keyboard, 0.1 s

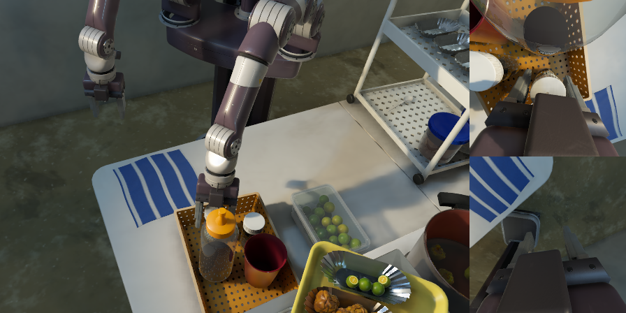R -275 782 842, 0 100 0, -100 0 -1, 60. L 29 840 538, -3 94 -33, -100 0 9, 64. Camera 907, 7 74 67, 100 -9 0

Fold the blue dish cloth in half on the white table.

R> d9 f2 s1 q2 x4 L> r9
